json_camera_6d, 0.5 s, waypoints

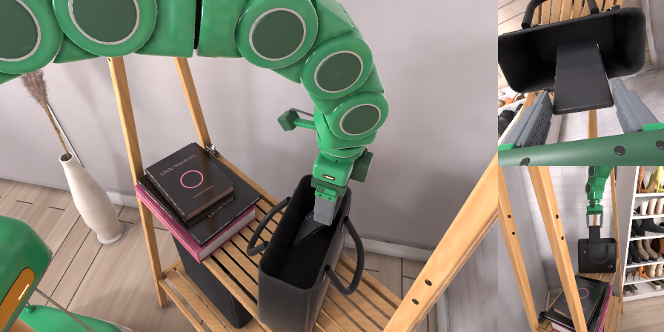R 138 53 653, 6 66 75, 43 -69 57, 73. Camera 835, -5 -66 -75
{"arm": {"position": [0.138, 0.053, 0.653], "rotation": [-0.899, -0.294, 0.325, 0.435, -0.694, 0.574], "gripper": 0.073}}

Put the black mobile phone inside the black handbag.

{"arm": {"position": [0.124, 0.112, 0.731], "rotation": [-0.876, -0.175, 0.448, 0.434, -0.691, 0.578], "gripper": 0.063}}
